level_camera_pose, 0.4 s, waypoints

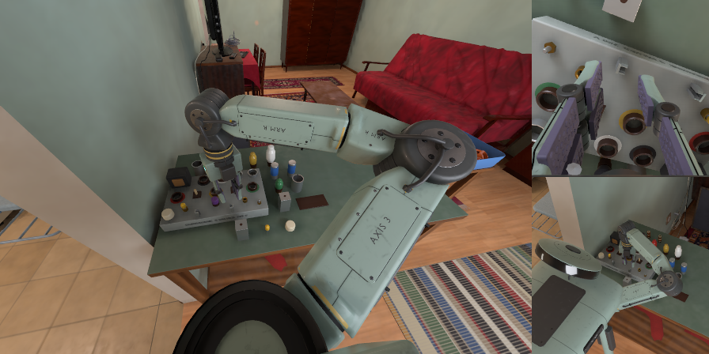R -105 399 325, 1 100 0, -86 0 -51, 32. Base. Camera 531, 0 71 70, 100 0 0
R474600331501600500414500449032 B500500500

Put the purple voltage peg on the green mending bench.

R459605338500600500403500477032
